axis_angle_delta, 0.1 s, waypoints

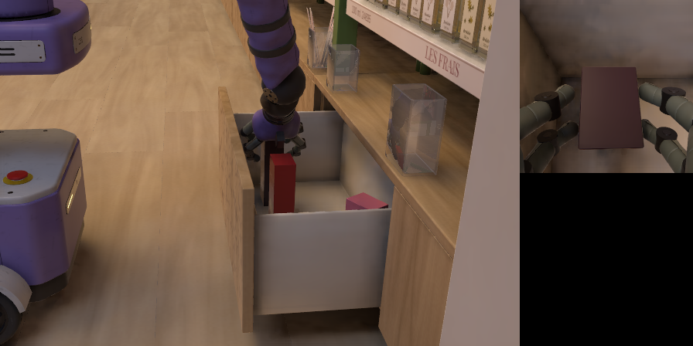R 519 107 211, 3 67 -74, 100 1 5, 53, tips 18 -34 146, 18 35 146, -18 35 146, -18 -34 146. Camera 337 -1068 675, 12 91 -40, 99 -13 1

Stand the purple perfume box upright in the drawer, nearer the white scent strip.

position: 0.0 0.0 0.1; gripper: 5.6; thumb: 0.0 -0.1 0.0; index: 0.0 0.1 0.0; middle: 0.0 0.1 0.0; ring: 0.0 0.0 0.0
